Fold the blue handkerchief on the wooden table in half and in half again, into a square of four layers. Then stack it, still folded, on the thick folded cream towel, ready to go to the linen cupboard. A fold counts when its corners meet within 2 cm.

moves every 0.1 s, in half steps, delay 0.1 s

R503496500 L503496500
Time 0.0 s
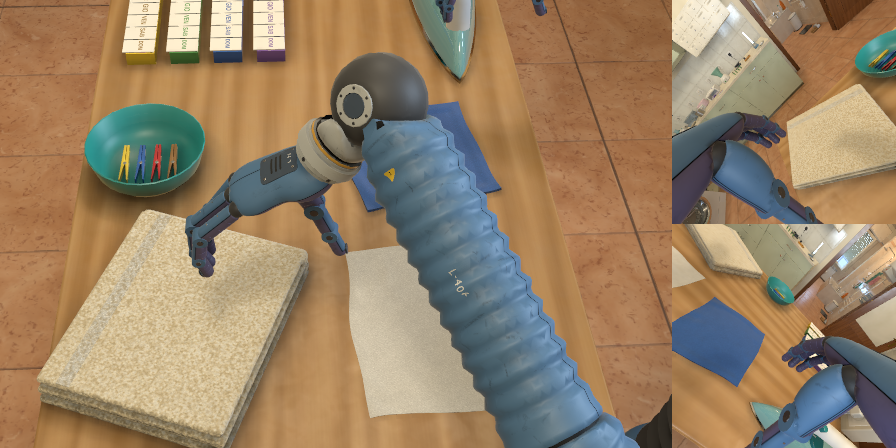C548 R562707543500600500400500496117t515473639i523611642m506611642r489611637e664696629 L486692415500600500600500504116t515527639i523389642m506389642r490388637e575696327

R503486507 L509496519t500499500i500501500r500502500
R502470521 L519496553500498500500t500491503i500506501m500503500r500506500
R501454537 L528498581500496500500t500499500i500502500m500502500r500501500
R500444549 L532498596501496498500t500498501i500504500m500505500r500503500
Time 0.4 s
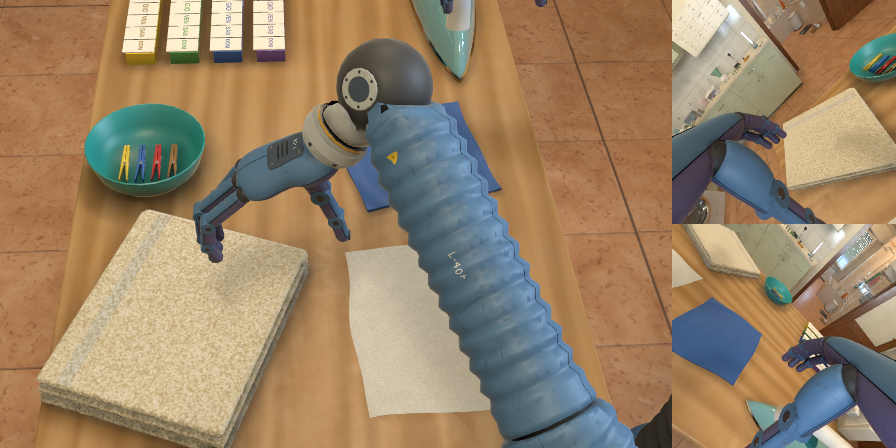C548 R562703546501600500400501496117t515473639i523611642m506611642r489611637e666693630 L488692422500600500600500505116t515522640i523392643m506391642r490392637e574697331

R500442549 L532500596501496498500t500498501i500503500m500505500r500505500e478496570
R501442547e559386503 L531502588i500504500m500505500r500505500e480494567
R502438546 L530500582500496500500t500494501i500504500m500505500r500505500e481496568
R500440549 L529506584500496497500i500504500m500505500r500504500e481488568
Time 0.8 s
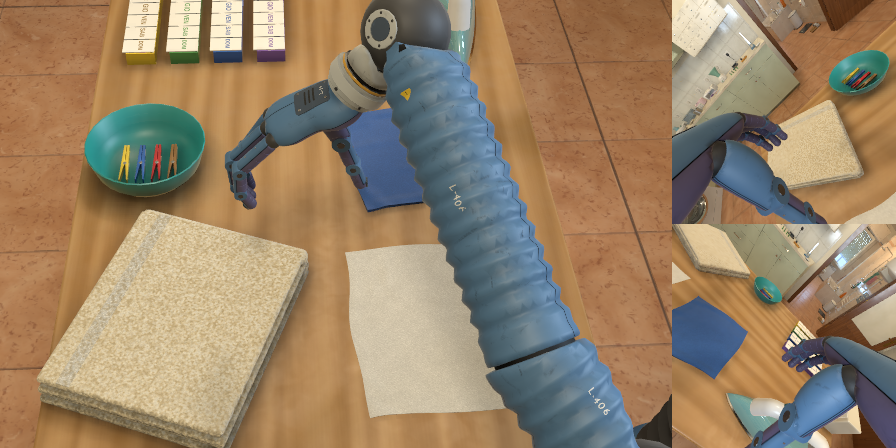C548 R561690558500600500400500495117t515473639i523611642m506611642r489612637e680668631 L495693444501600500600499509107t515519642i523397642m506397642r490397637e569696347

R499440553 L528504588500496497500t500497500i500504500m500505500r500505500e485456553
R499436553 L529504584501496498500t500496500i500504500m500505500r500505500e487434540
R501440547 L528504578501496498500i500504500m500505500r500505500e489430539
R502452538 L527510573501496498500i500504500m500505500r500505500e492434539
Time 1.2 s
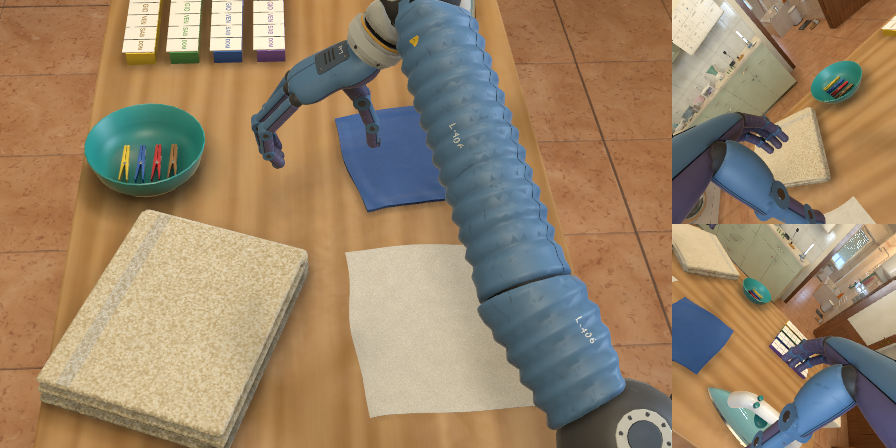C548 R561679569500600499400500495117t515473639i523611642m506611642r489612637e685661631 L501695462503600500599497512096t516514642i523402642m506403642r490403637e566684356

R502464526 L525508572503496500500t499498502i500504500m500505500r500505500e493442549
R502480511 L523510565501496498500i500504500m500505500r500505500e494468554
L521510561501496498500t500495499i500504500m500505500r500505500e495480555
R501496498 L520512558501496498500t500494498i500504500m500505500r500505500e496490554
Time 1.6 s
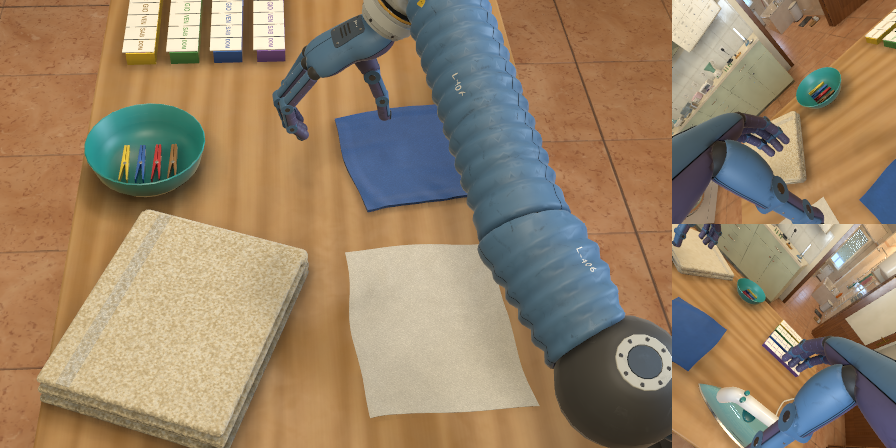C548 R561674573501600499400500495117t515473639i523611642m506611642r489612637e686660631 L505698476504600500599496514090t515512643i523406642m506409642r490409637e565676363

L521512554501496498500t500493499i500506500m500505500r500505500e496500558
L518516547500496500500t500491499m500505500r500505500e496510554
L518518544500496500500t500489500i500506500m500505500r500505500e498512548
L516522540501496498500t500492501i500505500m500505500r500505500e498514548
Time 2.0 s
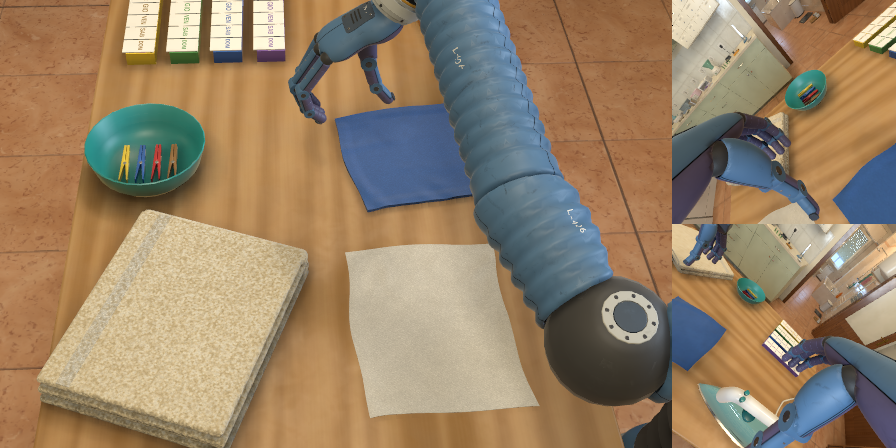C548 R561674573500600500400500495117t515473639i523611642m506611642r489612637e686660631 L509701487505600501598495517075t515504643i523413642m506415642r490415637e564675373

L513532536501496498500t500496500i500507500m500505500r500505500
L512546535t500496500m500505500r500505500
L513562534500498500500t500496500i500505500m500505500r500505500
L512574528t500495501i500505500m500505500r500505500e500540534
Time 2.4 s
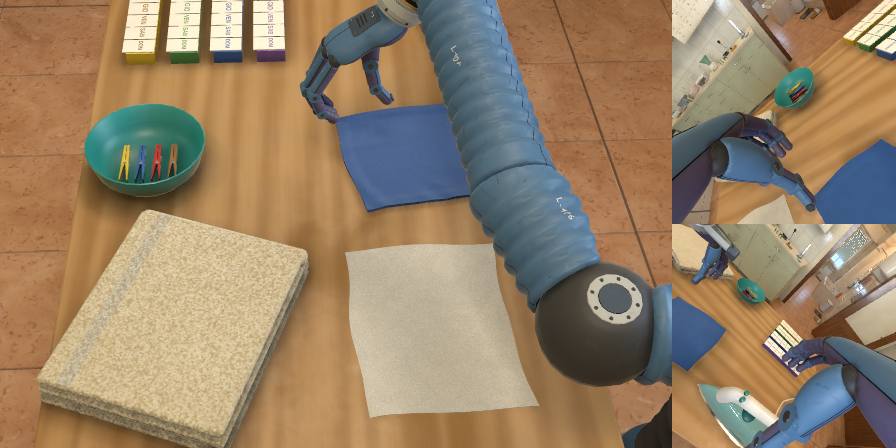C548 R561674573500600500400500496117t515473639i523611642m506611642r489612637e686660631 L511710495506600501598494520061t515496643i523420642m506421642r490421637e564678380

L512580525502498501500t500495501i500505500m500505500r500505500e501542530
L509584521502496501500t500495501i500505500m500505500r500505500e501518523
L507582517t500496500i500505500m500505500r500505500e501494520
L506570512501498498500t500497500i500506500m500504500e501502520
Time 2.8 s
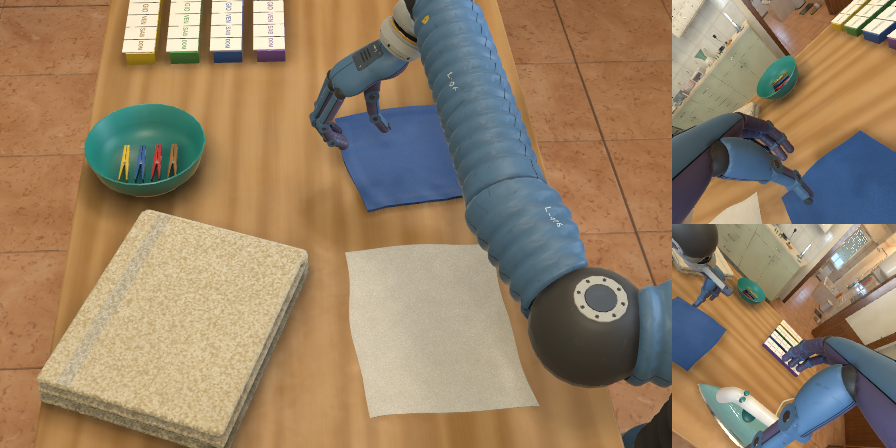C548 R561674573500600500400500496117t515473639i523611642m506611642r489612637e686660631 L513731501506600501597494522047t515490644i523427642m506429642r490428637e564684385

L505554506t500496500e501520516
L504530501t500491501i500505499m500503499
Lt499500500i500501500m500501500
L503494500t500501500
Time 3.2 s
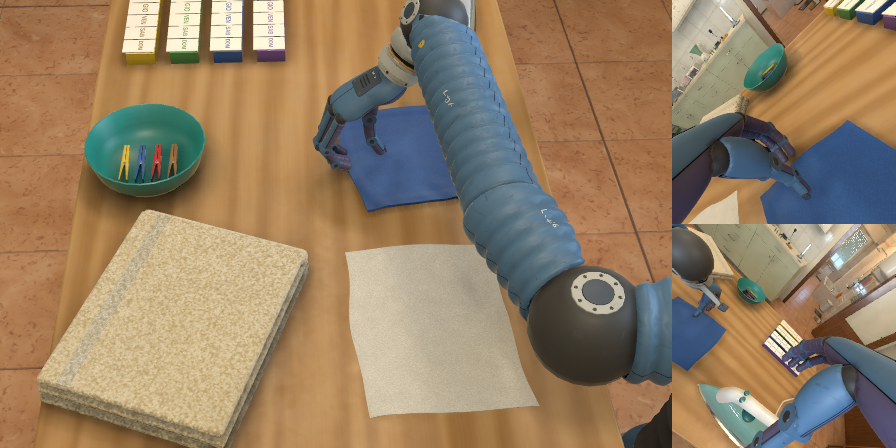C548 R561674573500600500400500495117t515473639i523611642m506611642r489612637e686660631 L513738502507600502597493522036t515483645i523432642m506432642r490430637e564686385

hold
hold
hold
L502494497
R503492495 L503492495
